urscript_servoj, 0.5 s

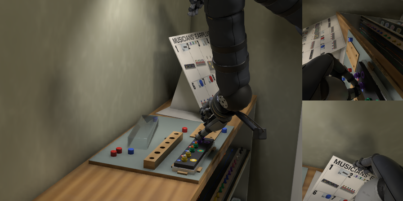R joints 106 9 -75 86 -112 99 -107, 551 46 344, 0 0 -100, 100 0 0, 96, tips 15 -12 123, 21 106 124, 4 106 125, -13 107 122, -28 104 102. L joints -33 126 -30 140 -71 -39 97, 364 298 55, 66 12 -74, -22 97 -4, 0, tips 15 -39 125, 16 -56 126, 7 -43 68, -10 -41 60, -22 -41 54. Torso joints 665. Camera -274 1198 446, 65 -71 -27, -74 -68 3
servoj([1.8515, 0.1560, -1.3172, 1.5059, -1.9480, 1.7291, -1.8685]) # right
rq_move(0) # right
set_thumb([0.015, -0.012, 0.123]) # right
set_index([0.021, 0.106, 0.124]) # right
set_middle([0.004, 0.106, 0.125]) # right
set_ring([-0.013, 0.107, 0.122]) # right
set_little([-0.028, 0.104, 0.102]) # right
servoj([-0.5799, 2.1962, -0.5190, 2.4414, -1.2443, -0.6811, 1.6926]) # left
rq_move(255) # left
set_thumb([0.015, -0.039, 0.125]) # left
set_index([0.016, -0.056, 0.126]) # left
set_middle([0.007, -0.043, 0.068]) # left
set_ring([-0.010, -0.041, 0.060]) # left
set_little([-0.022, -0.041, 0.054]) # left
set_torso([0.665])

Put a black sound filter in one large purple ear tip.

servoj([-0.5863, 2.1894, -0.5144, 2.4362, -1.2452, -0.6790, 1.6898]) # left
set_thumb([0.016, -0.044, 0.123]) # left
set_index([0.017, -0.051, 0.124]) # left
set_middle([0.006, -0.043, 0.069]) # left
set_little([-0.021, -0.040, 0.055]) # left
